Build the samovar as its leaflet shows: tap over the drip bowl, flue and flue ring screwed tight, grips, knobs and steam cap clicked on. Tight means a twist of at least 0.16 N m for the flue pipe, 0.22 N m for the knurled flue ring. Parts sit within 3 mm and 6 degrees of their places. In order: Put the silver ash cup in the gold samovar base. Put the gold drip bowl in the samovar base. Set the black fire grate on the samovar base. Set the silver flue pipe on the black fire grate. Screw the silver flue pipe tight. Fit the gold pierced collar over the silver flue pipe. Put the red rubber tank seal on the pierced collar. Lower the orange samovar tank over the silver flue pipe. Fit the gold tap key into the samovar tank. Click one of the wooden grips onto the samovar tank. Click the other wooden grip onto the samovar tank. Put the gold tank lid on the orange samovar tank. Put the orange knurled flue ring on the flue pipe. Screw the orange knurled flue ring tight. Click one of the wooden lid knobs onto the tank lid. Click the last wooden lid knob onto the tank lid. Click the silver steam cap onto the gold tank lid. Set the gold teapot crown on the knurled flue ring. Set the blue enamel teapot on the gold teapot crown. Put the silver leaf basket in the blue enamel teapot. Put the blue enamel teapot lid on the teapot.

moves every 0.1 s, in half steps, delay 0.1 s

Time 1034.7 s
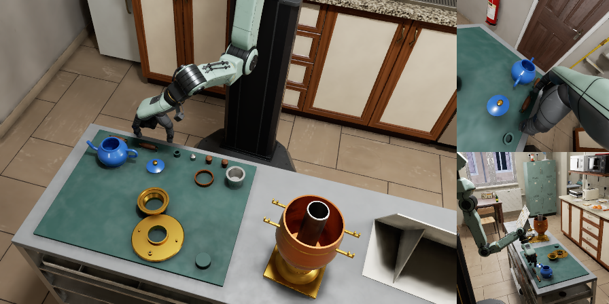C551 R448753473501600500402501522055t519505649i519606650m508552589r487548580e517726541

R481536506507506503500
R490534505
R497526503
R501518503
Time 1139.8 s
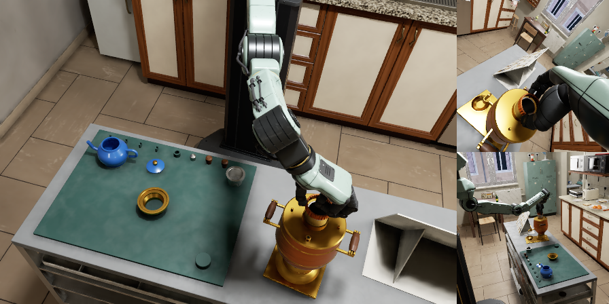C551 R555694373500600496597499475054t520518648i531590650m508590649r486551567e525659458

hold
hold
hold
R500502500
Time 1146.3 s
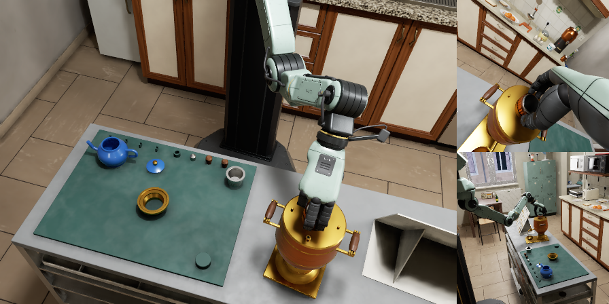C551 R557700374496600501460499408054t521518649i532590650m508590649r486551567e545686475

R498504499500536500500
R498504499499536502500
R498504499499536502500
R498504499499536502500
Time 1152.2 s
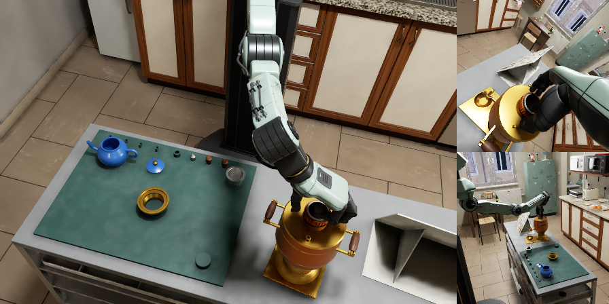C551 R555700373499600497598501479068t520512649i530599650m508599649r487549579e525659458

Rt500504500i500495500m500495500
Rt500504500i500495500m500495500
Rt500504500i500499500m500500501
Rt500504500i500501500m500501500
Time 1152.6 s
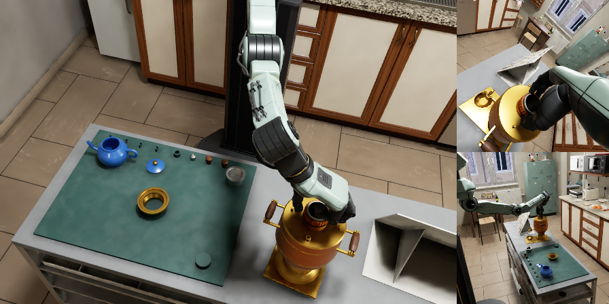C551 R555700373499600497598501479060t520516649i531594650m508595650r487549579e526659458

Rt500504500
Rt500504500
Rt500501500i500499500m500499500
Rt500505499i500496499m500496499r500500499
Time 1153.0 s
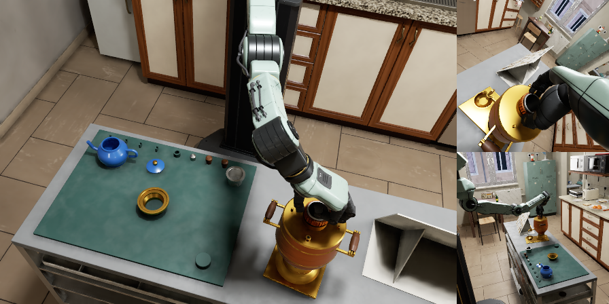C551 R555700373499600497598501479057t520520649i531595650m508596650r487549579e525659458

Rt500509498i499494499m500494499r500500496
Rt500512498i499493500m500493499
Rr500500496
R500498500500504500500t501512499i500493500m500493499r500500497
R500500500500514500500r500500497
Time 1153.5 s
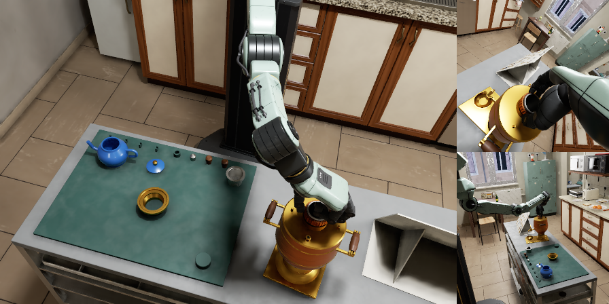C551 R555700373499600497598500479054t519521648i531594650m508594650r487549575e525659458

R500500500500526500500r500501497
R499500502500540500500
R499500502500548500500t501513498i499494499r500501497
R499500502500552500500
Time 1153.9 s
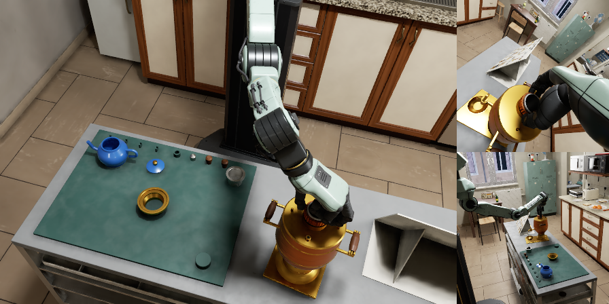C551 R555700373498600497587500451054t520521649i531593650m508594650r487550571e526672464

R500500500500552500500r500501497
R500500500500552500500
R500500500499552502500
R500500500499552502500
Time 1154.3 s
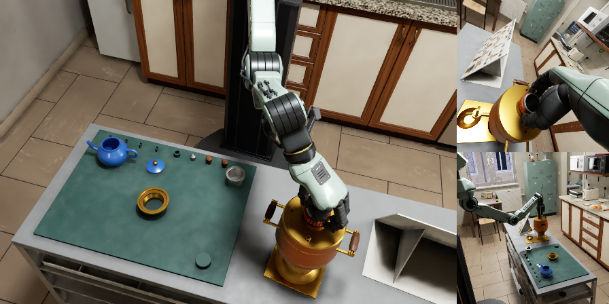C551 R555700374498600498565500424054t520521649i531593650m508594650r487551568e529680469

R498500499500552500500
R498500499500552500500
R498500499499552502500
R498498499501552503500
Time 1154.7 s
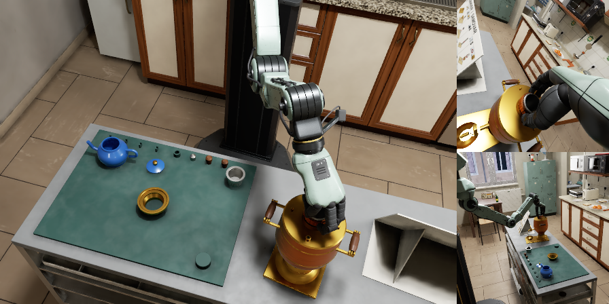C551 R556700374497600499529500404054t521521649i531593650m509594650r487551568e534687474

R498498499502552501500
R498500499500550500500
R497500501499550502500
R497500501499552502500
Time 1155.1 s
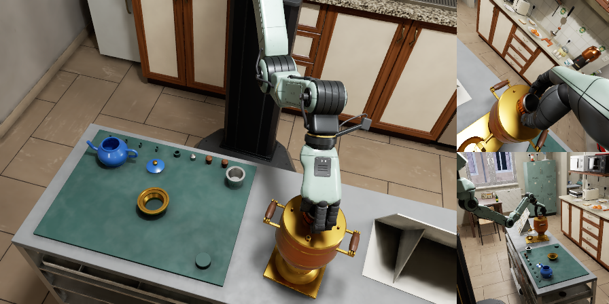C551 R556700375497600501490500401054t521520649i531593650m509593650r487551568e540688475

R498500499501552503500
R498498499501552503500
R497498501500552500500
R498498499500552500500
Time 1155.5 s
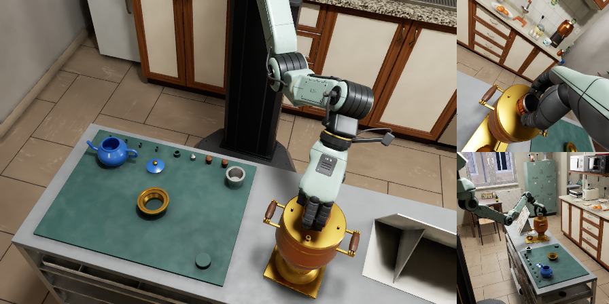C551 R557700375497600502451501413054t521520649i531593650m508593650r487551568e547685475

R496498499501552503500
R497498501501552503500
R497498501500552500500
R497498501500552500500t498513498m500496499r500501499
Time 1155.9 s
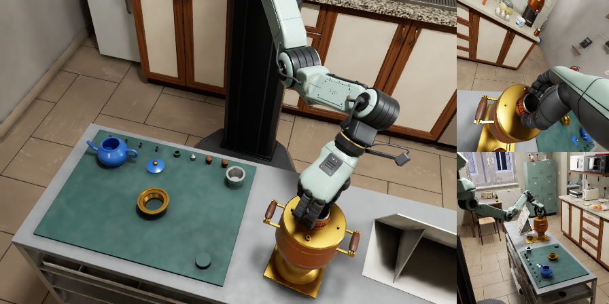C551 R558700374499600503418501443054t521520649i531593650m508592650r487551568e554675470

R497498501500548500500
R497500501500536500500
R497500501502522501500
R497500501502510501500
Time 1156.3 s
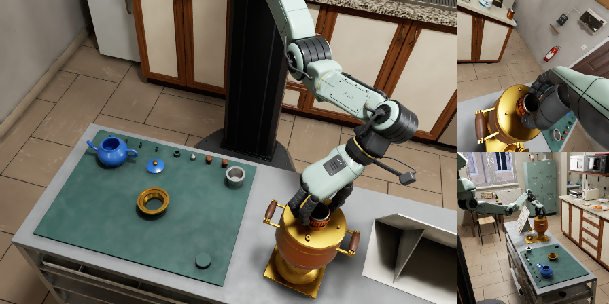C551 R558700374499600503405500469054t520520649i531592650m509593650r487552567e557664466

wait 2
Rt500508499i499497499m500497499
Rt500501500i500499500m500499500
Rt500499500i500501500m500501500
hold
